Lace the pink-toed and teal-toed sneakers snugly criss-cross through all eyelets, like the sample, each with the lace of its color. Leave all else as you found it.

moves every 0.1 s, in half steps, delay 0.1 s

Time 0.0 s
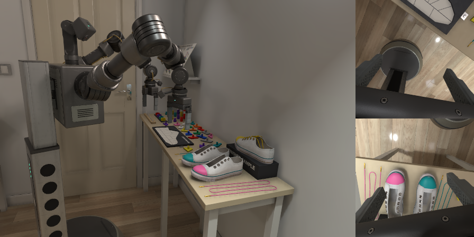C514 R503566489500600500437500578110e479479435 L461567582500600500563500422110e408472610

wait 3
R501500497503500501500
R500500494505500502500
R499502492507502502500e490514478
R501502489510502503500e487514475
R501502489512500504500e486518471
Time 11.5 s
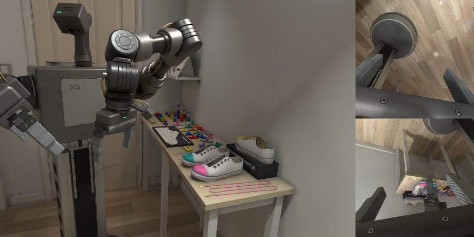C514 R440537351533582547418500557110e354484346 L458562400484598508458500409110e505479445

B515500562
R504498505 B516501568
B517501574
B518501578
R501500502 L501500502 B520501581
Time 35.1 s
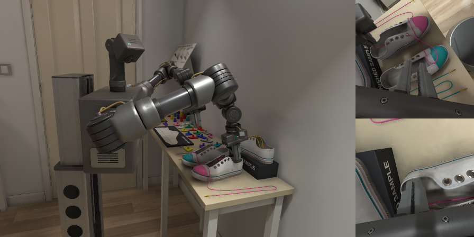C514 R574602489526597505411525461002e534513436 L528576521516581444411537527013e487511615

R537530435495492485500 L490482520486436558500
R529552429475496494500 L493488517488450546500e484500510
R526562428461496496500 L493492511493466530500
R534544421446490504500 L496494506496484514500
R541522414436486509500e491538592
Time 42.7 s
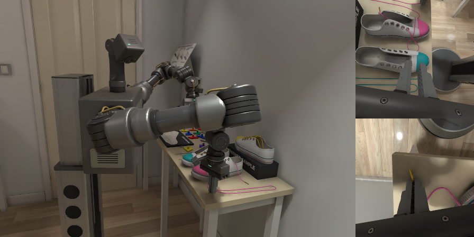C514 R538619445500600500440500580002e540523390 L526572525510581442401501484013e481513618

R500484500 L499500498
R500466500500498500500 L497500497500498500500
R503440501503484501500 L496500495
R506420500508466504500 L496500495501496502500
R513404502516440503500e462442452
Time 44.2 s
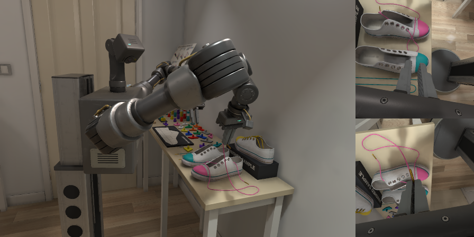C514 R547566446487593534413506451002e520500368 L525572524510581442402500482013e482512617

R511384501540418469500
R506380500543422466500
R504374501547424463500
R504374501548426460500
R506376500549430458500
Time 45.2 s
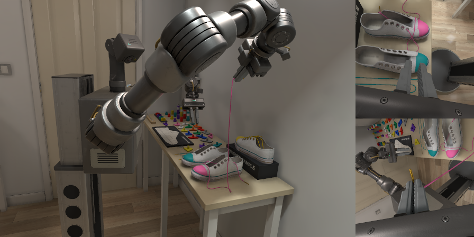C514 R551507446474564572534576445002e507488365 L525572524510581442402500482013e482512617

R504396501542462456500
R503426501527474468500
R499462504514482474500
R492520513507478464500
R485572518505466446500
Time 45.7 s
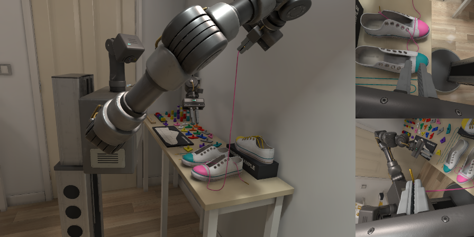C514 R552485446471552580570569481002e508487367 L525572524510581442402500482013e482512617

R482612521503456429500
R481628519501450423500
R479638520498446425500
R479640520492450433500
R483644518481462451500e488474527
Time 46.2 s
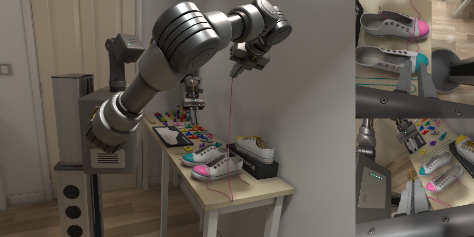C514 R548510451475565572597521514002e503486362 L525572524510581442402500482013e482512617

R489644512470478468500e508484537
R491648505459490478500e526492546
R492652503454496482500e538496555
R491650503452500485500e541494571
R491646505452500485500
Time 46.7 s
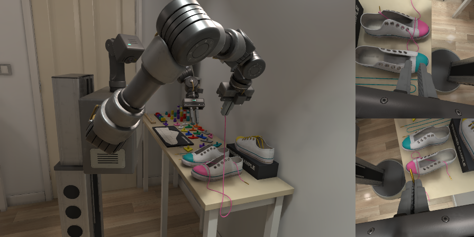C514 R545546453484586548595500531002e506483371 L525572524510581442402500482013e482512617

R493644511451504485500
R498640518447508486500
R505632526442514486500
R510620535442518484500e537520703
R516608541442516484500e533546708
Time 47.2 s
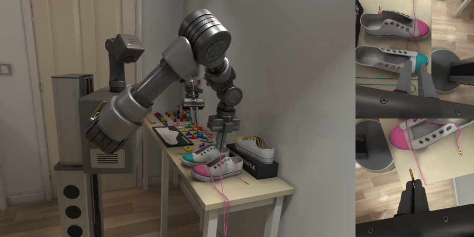C514 R544581456496600508596502526002e517483400 L525572524510581442402500482013e482512617

R518596540446512485500e533576690
R515578537456506490500e531588646
R510558528470502491500e522578602
R505536520484500495500e515554556
R501520510493500498500e511532526
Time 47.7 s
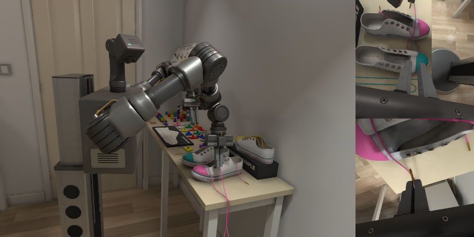C514 R547602466505595468599501517002e524498440 L525572524510581442402500482013e482512617

R499508504e507516508
hold
R498500501500500500500
hold
hold
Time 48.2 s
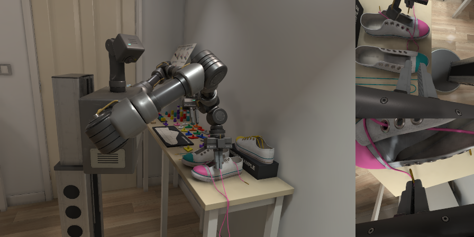C514 R547605467506593465599500517002e526503444 L525572524510581442402500482013e482512617

hold
hold
hold
hold
hold
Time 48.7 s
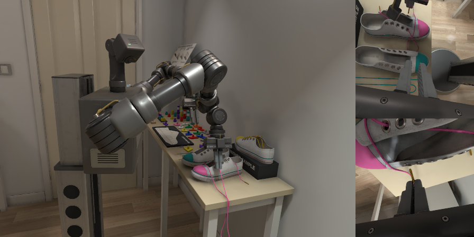C514 R547605467506593465599500517002e526503444 L525572524510581442402500482013e482512617

hold
hold
hold
hold
hold
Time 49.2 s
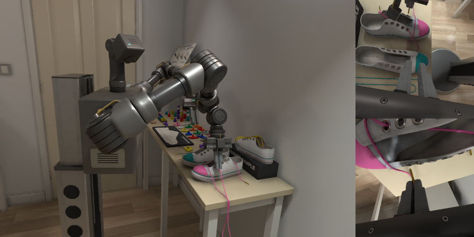C514 R547605467506593465599500517002e526503444 L525572524510581442402500482013e482512617

hold
hold
hold
hold
hold
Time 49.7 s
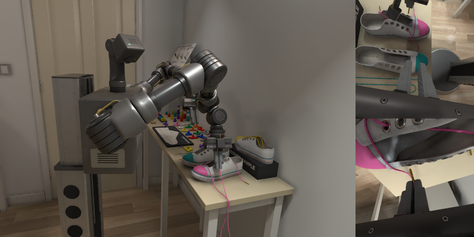C514 R547605467506593465599500517002e526503444 L525572524510581442402500482013e482512617

hold
hold
hold
hold
hold
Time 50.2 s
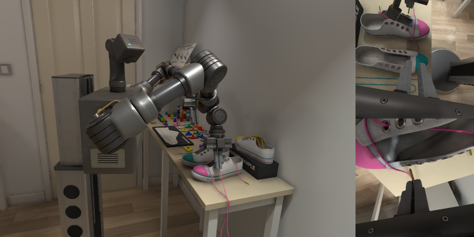C514 R547605467506593465599500517002e526503444 L525572524510581442402500482013e482512617

R499502503500500500509
R498504505e507512502
R497504510e511518501
R498504511e510518503
R498504513e504514507
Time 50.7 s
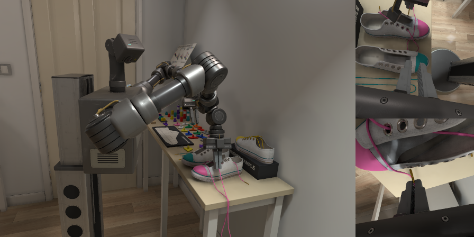C514 R547606468506593465599500517003e527504444 L525572524510581442402500482013e482512617

R498506511
R498506511
R499504511502500499500
R499506509516500497509
R499506504532500495500
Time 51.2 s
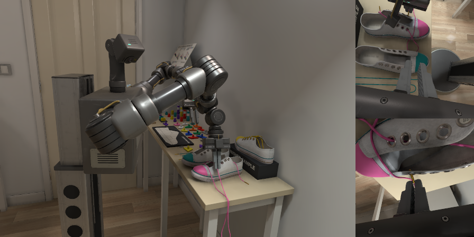C514 R546607471506593465599500517003e527507446 L525572524510581442402500482013e482512617

R499506503545500495500
R500504500547498495500 L501500496
R499504503545496495500 L504506488502500499500
R499504503543496496500 L509516478505500496500
R499504504545496495500 L520534453510500492500
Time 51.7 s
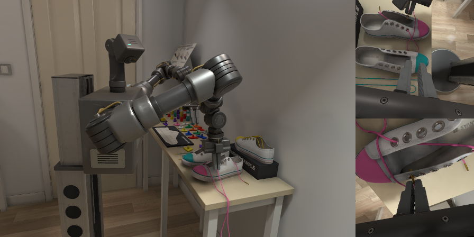C514 R546608472511599496598490517003e534506422 L526572523510581442402500482013e483512617

R499504503545494495500 L531548428514500491500
R499504503545492495500 L537560409516500490500e609468397
R501504502544492498500 L539562404517498488500e611470380
R501504502541492503500 L538564407517498488500e605480369
R499504504540492505500 L537562411517498488500e595490364
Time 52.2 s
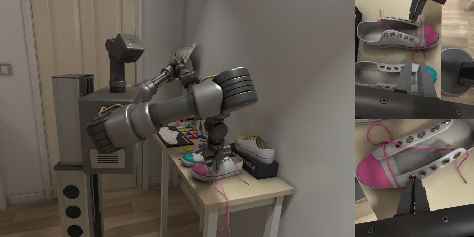C514 R546609473514593534597480516003e538515395 L533584507516586452402509483013e503506598

R499504504541490507500 L539560415517500488500e581498365
R499504504538492506500 L536554420515500489500
R500502500527494504500 L526542438512500492500
L516526461506498494500
L507512485
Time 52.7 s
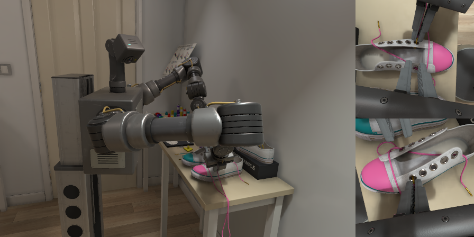C514 R546609474507578562596479516003e536532373 L541598487524590463403519484013e522506567

L503504497
L500500500500500500500
hold
hold
hold
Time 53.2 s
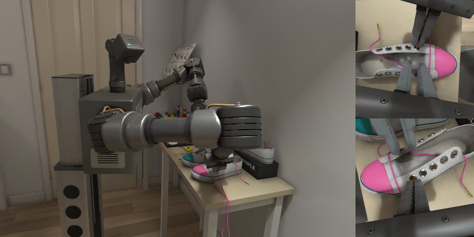C514 R546609474506578562596479517003e536532373 L542599485525590465404521484013e524506563

hold
hold
L507518489500498500500
L513538481502496499500
L514548478
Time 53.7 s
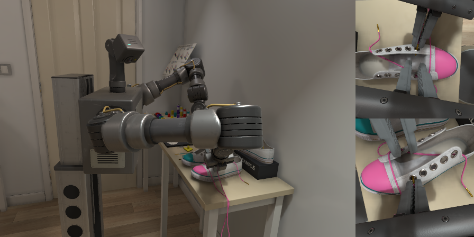C514 R546609474506578562596479516003e536532373 L543601484526590465404521483013e524507563

L513544481
L509532489
R501500502 L506526492
L508522491e508512487
hold
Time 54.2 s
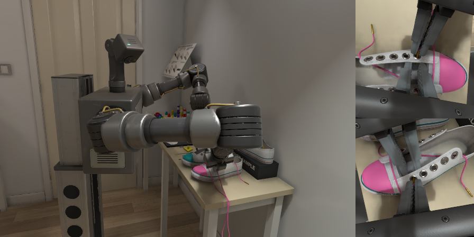C514 R546609474506578562596479517003e536532373 L545610480526590466404521482013e529514557

hold
hold
L500498500500500500488
hold
hold
